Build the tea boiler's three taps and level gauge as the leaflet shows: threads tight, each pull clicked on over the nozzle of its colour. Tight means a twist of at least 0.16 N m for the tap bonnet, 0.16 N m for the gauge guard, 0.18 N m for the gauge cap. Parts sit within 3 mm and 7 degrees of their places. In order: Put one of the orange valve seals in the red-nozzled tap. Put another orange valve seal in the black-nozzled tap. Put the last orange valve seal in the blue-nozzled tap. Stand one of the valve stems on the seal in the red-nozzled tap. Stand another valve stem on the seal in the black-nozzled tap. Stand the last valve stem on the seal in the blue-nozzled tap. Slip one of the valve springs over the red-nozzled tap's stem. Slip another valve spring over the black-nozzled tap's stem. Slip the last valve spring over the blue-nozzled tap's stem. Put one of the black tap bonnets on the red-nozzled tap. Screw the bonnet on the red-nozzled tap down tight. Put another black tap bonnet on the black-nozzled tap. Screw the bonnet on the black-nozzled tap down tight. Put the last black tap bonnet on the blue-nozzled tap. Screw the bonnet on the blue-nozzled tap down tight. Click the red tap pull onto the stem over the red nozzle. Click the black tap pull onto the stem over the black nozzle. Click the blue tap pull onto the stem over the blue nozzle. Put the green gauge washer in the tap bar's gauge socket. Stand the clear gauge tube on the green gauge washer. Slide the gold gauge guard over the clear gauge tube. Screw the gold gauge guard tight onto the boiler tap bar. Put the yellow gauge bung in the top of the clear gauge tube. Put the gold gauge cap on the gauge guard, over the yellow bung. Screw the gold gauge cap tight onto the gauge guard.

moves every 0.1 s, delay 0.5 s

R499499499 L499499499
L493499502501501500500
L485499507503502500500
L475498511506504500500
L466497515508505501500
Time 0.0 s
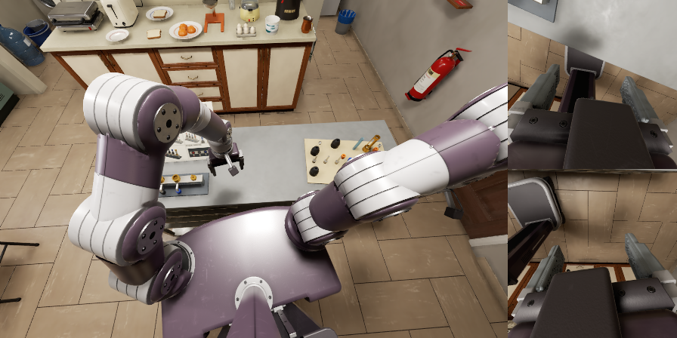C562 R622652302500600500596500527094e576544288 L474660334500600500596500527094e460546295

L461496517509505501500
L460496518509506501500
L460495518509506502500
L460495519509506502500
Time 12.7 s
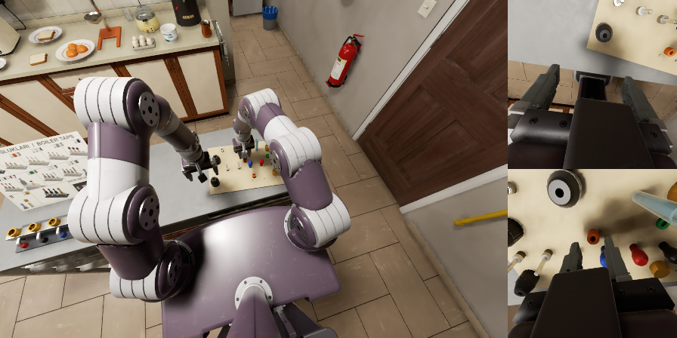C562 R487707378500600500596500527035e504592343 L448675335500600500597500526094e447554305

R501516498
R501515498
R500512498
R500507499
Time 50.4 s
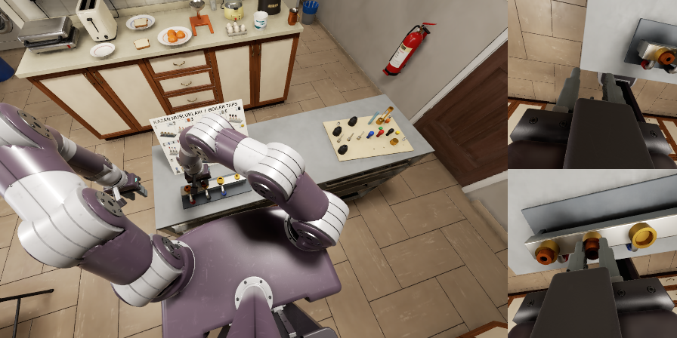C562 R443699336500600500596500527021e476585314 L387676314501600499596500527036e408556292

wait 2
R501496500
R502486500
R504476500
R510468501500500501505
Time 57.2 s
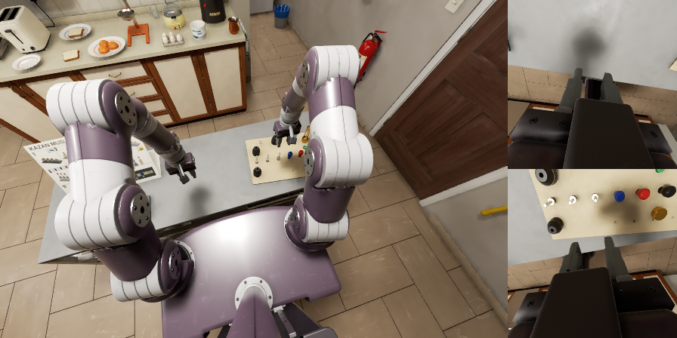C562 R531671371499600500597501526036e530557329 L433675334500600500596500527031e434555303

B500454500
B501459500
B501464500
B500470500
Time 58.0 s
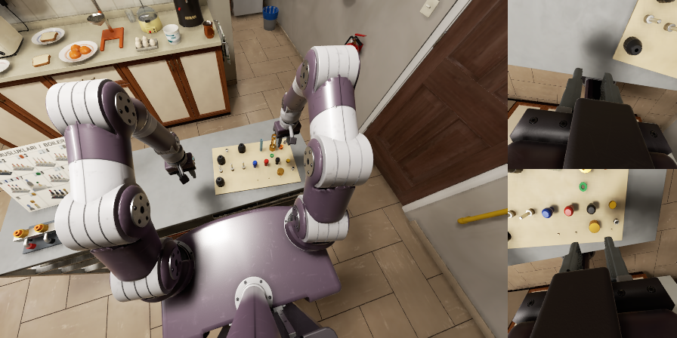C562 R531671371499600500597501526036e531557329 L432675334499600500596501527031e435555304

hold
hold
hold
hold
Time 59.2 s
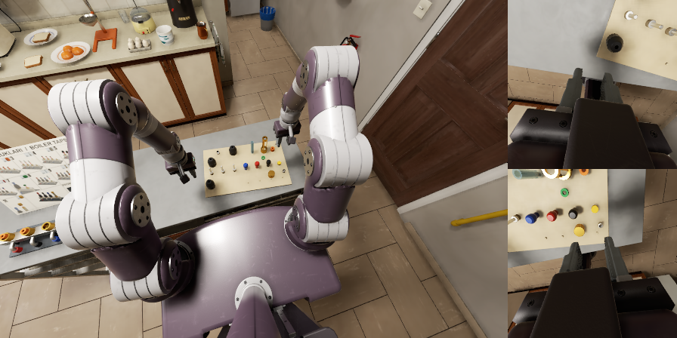C562 R531671372499600500598501522036e534557330 L433676334500600500596500527031e437555305

R499503507501516500500 L504507507
R500503506501516500500 L504506507
R500503506500516500500 L503506507
R499503506500516500500 L503506507
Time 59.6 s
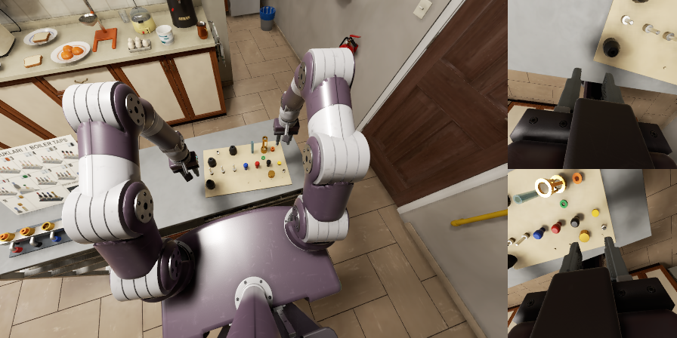C562 R531673374499600500600501500036e534559332 L435679337500600499596501527034e438558308

R499503507500516500500 L504507507500500500503
R499503507500516500500 L504507507
R499503506501516500500 L503507507500500500496
R499504506501515500500 L503506507
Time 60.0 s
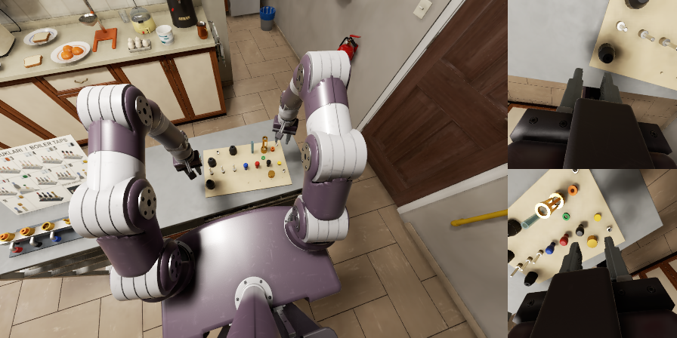C562 R531675378500600500597500476036e533562335 L436683341500600500596500527030e439562311

R499505507500515500500 L504506507
R498506507500516500500 L504507507
R498509507500516500500 L503507508
R497511507500516500500 L503507507
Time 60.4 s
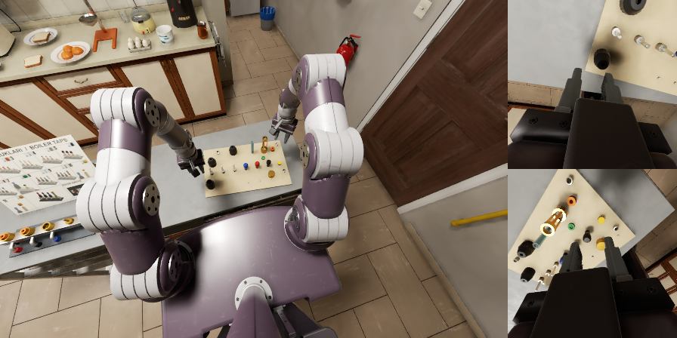C562 R531677381500600500588500452036e533565337 L438686345499600499596501527033e440566313

R497512507501516500500 L504507507501500500503
R497512507501516500500 L504507507
R497512507500516500500 L503506507501500499495
R497512507500515500500 L503506507
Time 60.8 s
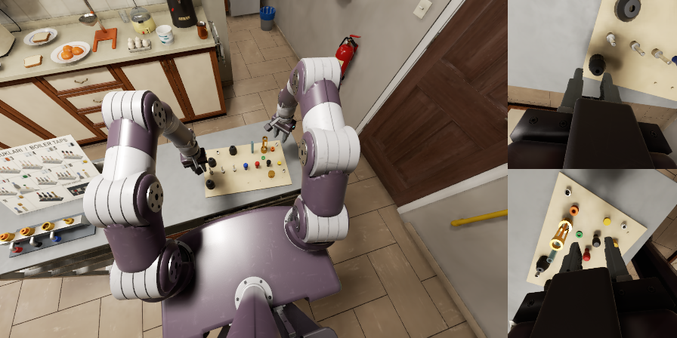C562 R530680385500600500574500433036e533568339 L439689348499600499596501527029e442569316

R497513507501515500500 L503507507500500500500
R496513507501516500500 L503507507
R496512507501516500500 L503506507
R497512507501516500500 L504507506
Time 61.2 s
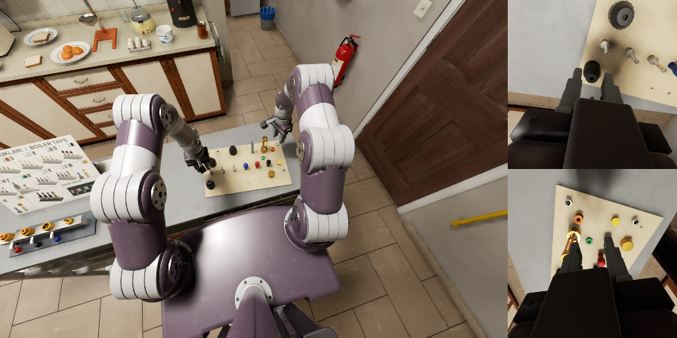C562 R529685388500600500555500417036e532574343 L441693352499600500596501527032e443573318

R497511507500515500500 L504506507
R497509505500512500500 L502505505
R498506503501508500500 L501503504
R499502501501504500500
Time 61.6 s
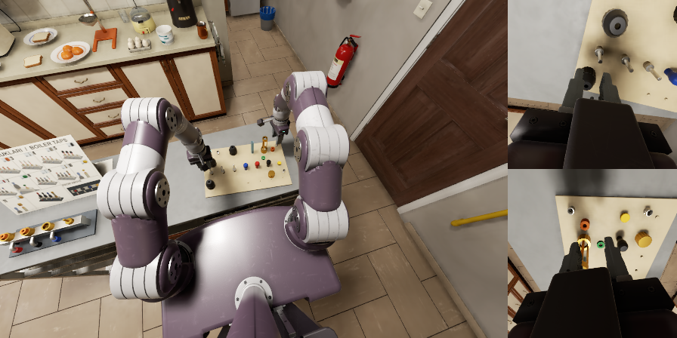C562 R527692392500600499533500406036e531581346 L443696355500600499596500527027e443577320

hold
hold
hold
R500503499 L500502499
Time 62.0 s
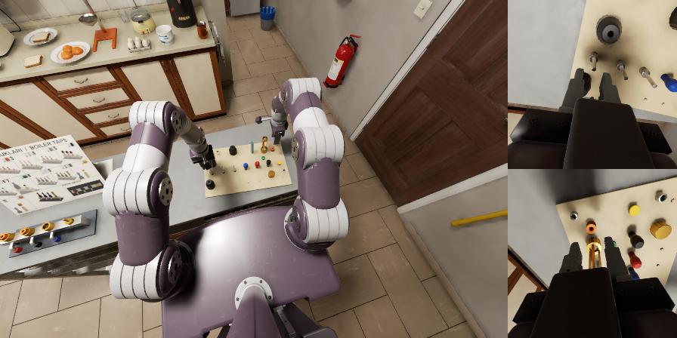C562 R526696395500600499514499401036e530587348 L444699358500600499596500527027e445581322

R499508499 L500505499
R499513499 L500508499
R499516499 L500510499
R500518498 L500511499
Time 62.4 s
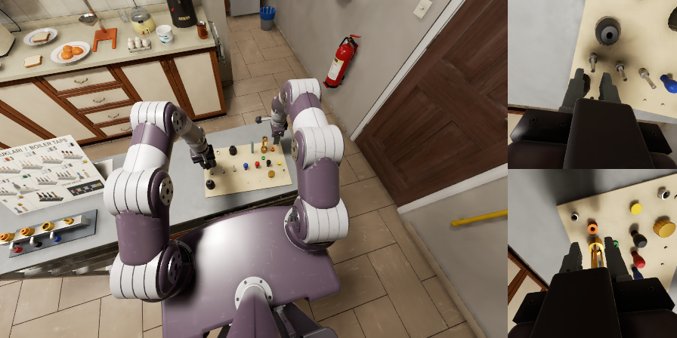C562 R526697395500600500511500401036e530588349 L444699359500600500596500527027e445582323

R499517499 L500511498
R499517499 L500511498
R500518499 L500511499
R500518499 L500511499
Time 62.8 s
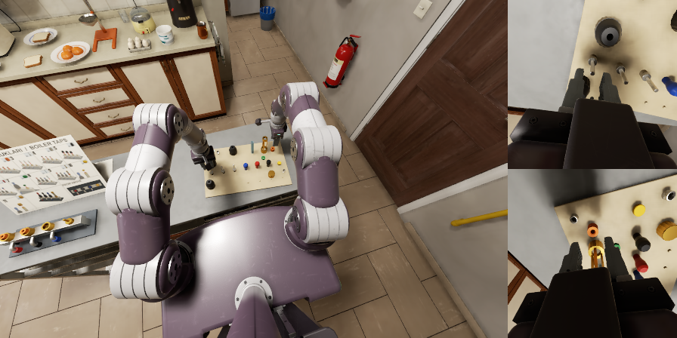C562 R526702395500600500511500401036e530591349 L444702359500600500596500527027e445584323

R500517499 L500510499
R500513498 L500507498
R500508498 L500504499
R499503499501500499500
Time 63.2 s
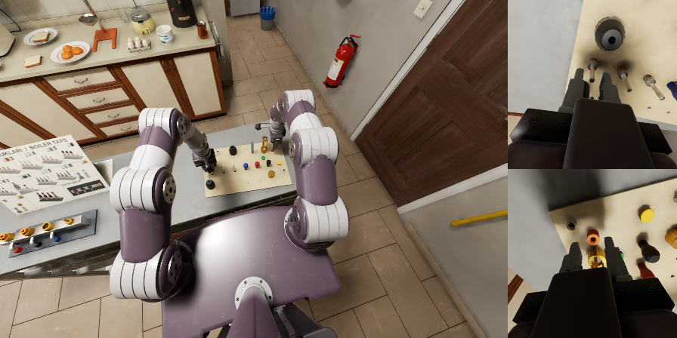C562 R526710395500600499511500401036e530598351 L444707359500600499596500527027e445588324

hold
hold
R500499498 L499500499
R500499498500500500496 L499500499500500500496
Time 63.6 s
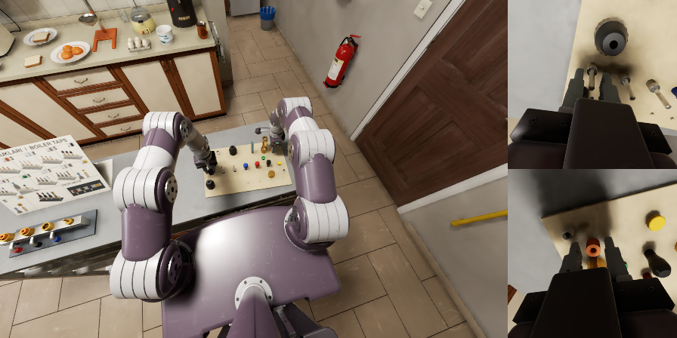C562 R526717395500600500511500401036e530605351 L445711358500600500596500527027e445592325

R500499499
R500499499500500500496 L500499499501500500496
R500499499500500500496
R500499499500500500496 L500499498500500500496
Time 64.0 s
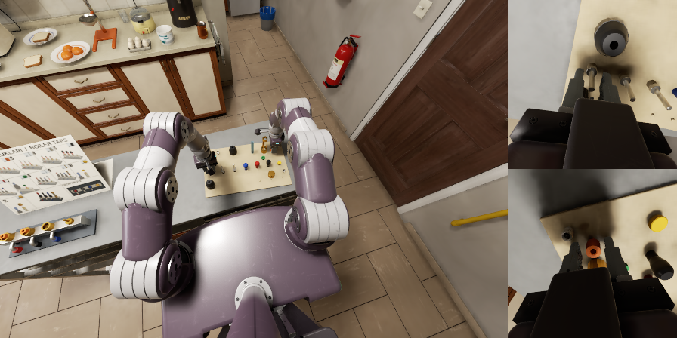C562 R526718395501600500512500401036e530606351 L445712359500600500596500527027e445593325

R500499499500500500496
R500499499500500500496 L500499499500500500496
R499498499500500500496
R499498499500500500496 L499499499500500500497
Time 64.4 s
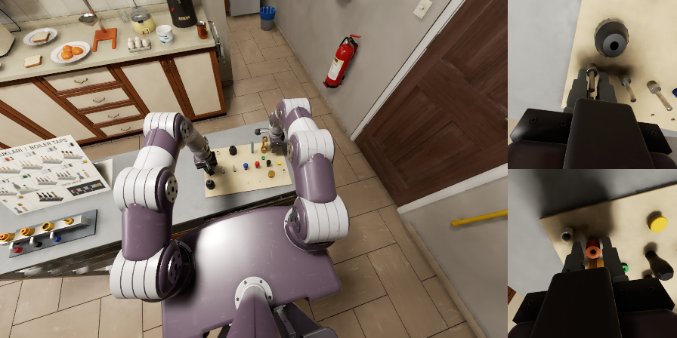C562 R526718395500600500512500401028e530606351 L445712359500600500596500527019e445593325

hold
R500499498500500500496 L500499499500500500497
R500499498500500500505
hold
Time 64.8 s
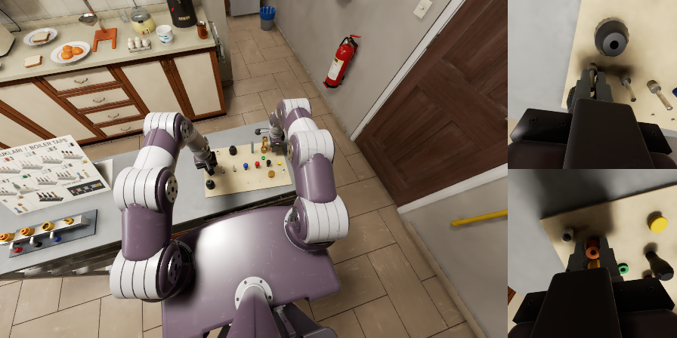C562 R526718395500600500511500401021e530606351 L445712359500600500596500527011e445593325

hold
R500488499 L499493499
R499475499 L499487499
R499463499 L500480499
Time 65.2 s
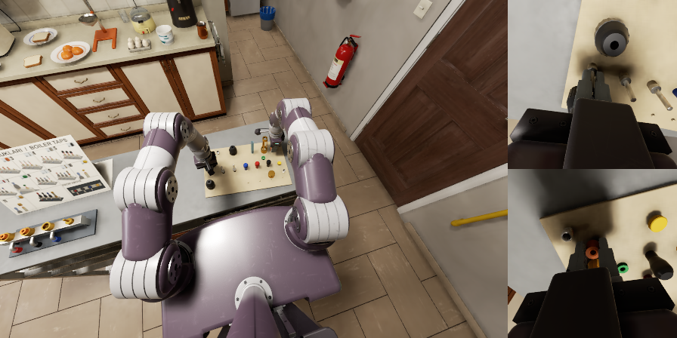C562 R526718395500600500512500401021e530606351 L445712359500600500596500527007e445593325

R499456498500500500500 L500476499
R500452498 L499474499500500499500
R500452498 L499474498
R498456498499499500500 L498475497
R497462496500498500500 L495477496
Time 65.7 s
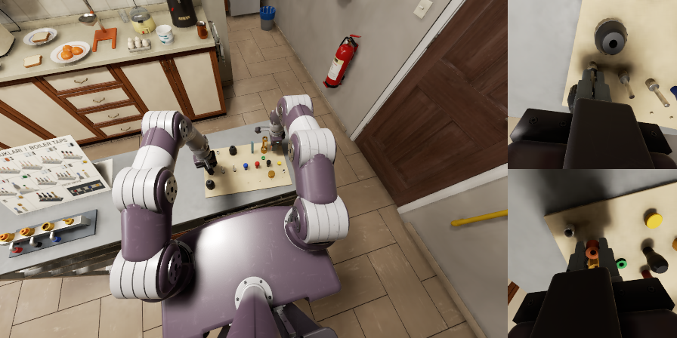C562 R526713395500600500512500401021e530601351 L444710358500600500596500527007e445591325

R494472492500492500500 L492479493
R491483488499486500500 L491481490
R489490485499484500500 L489483487500501500500
R489494484500484500500 L486485485
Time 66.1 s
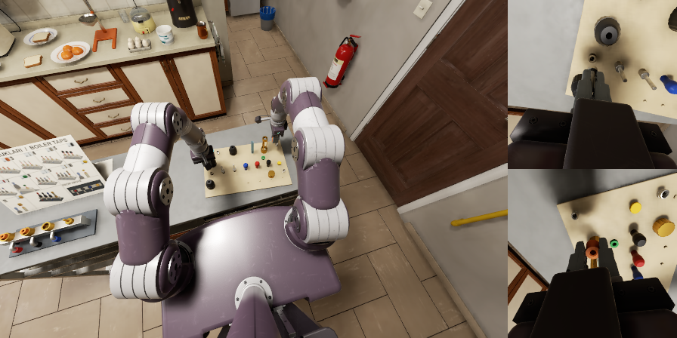C562 R526693395500600501512501401021e530584347 L444699359500600500596500527007e445581322

R489494485500483500500 L485486484
R488494485500483500500 L486485484
R488494485500484500500 L486485484
R489494485499484500500 L485486484
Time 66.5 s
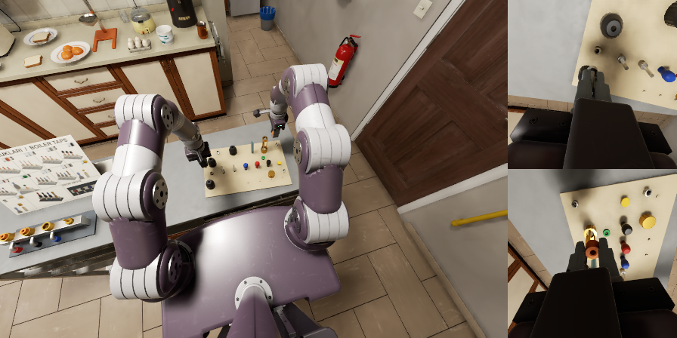C562 R524681392500600501523501403021e529574343 L442690356501600500596499527007e443573319

R489495484499483500500 L486486484
R489495484500483500500 L486486484
R488495484500484500500 L485487484
R486495483500484500500 L484488484
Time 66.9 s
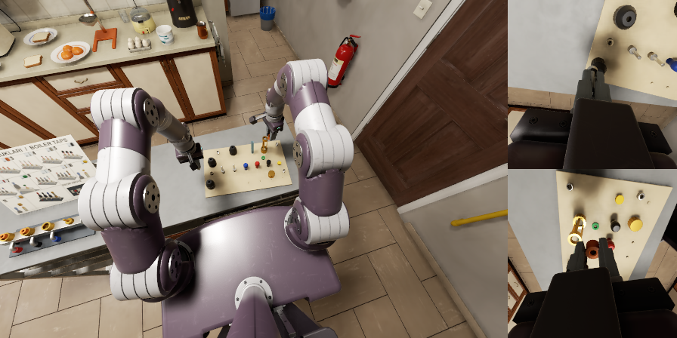C562 R519679386500600501547501412021e526569339 L436683350501600501597499526007e439566314

R482497480500483500500 L483490485
R478499478499484500500 L482492485
R475500477499484500500 L481495484
R474501476500483500500 L480497483
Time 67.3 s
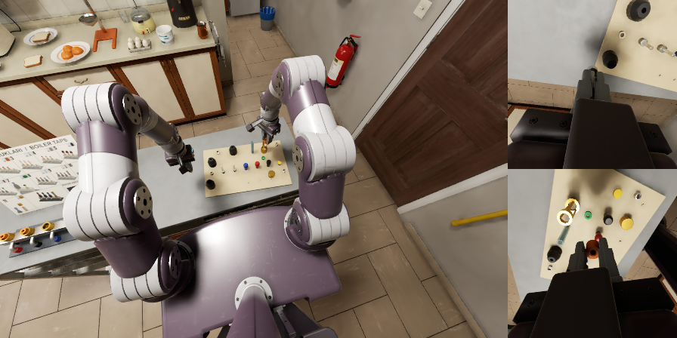C562 R514677380500600501568501427021e523565336 L429677343501600501596499526007e435559308

R474501475500483501500 L480497483
R474500476500484501500 L481498483
R474500476499484500500 L481498484
R474501476499483500500 L480498484
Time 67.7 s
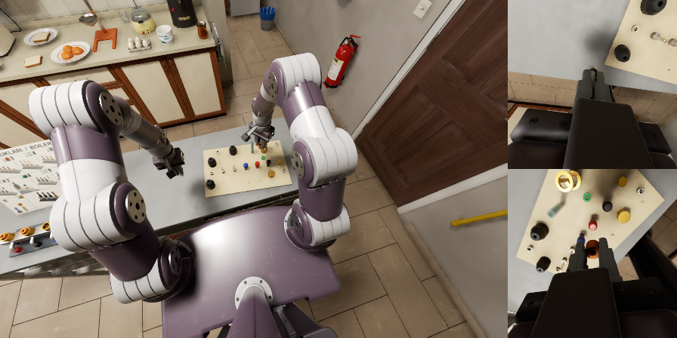C562 R506676372500600501584500446021e518562332 L422673337501600501597499526007e431555303

R474501477500484501500 L480498485
R474500477500484501500 L481498485
R475500476499483500500 L481498484
R475501476499483500500 L481498484
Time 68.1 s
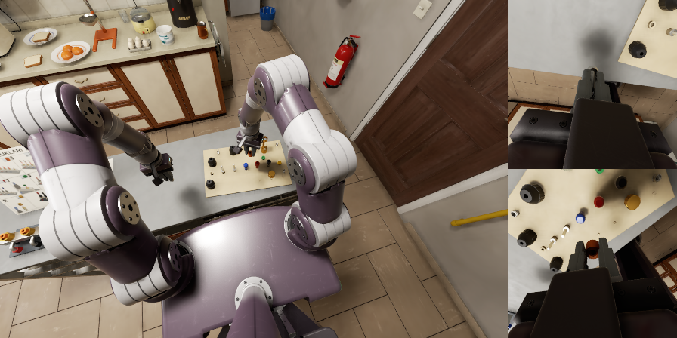C562 R495676361500600501595500469021e511561327 L413672330501600501597499526007e425553299

R474502476500484501500 L481498484
R475501478500484501500 L482498485
R480500482500487501500 L486498488
R487500488499492501500 L491498492
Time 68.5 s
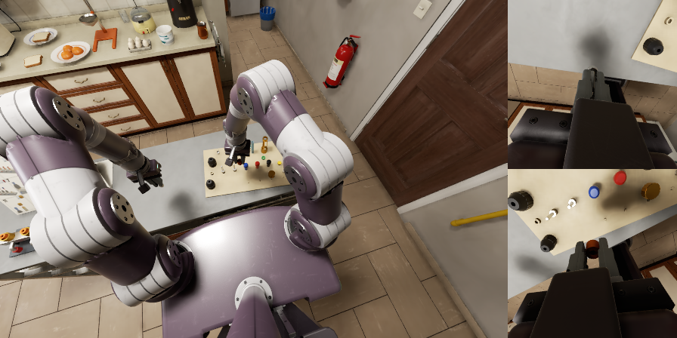C562 R483677352500600501600500494021e504560321 L404672324501600500597499526007e420552295

R494500494499496500500 L496498496
hold
hold
hold
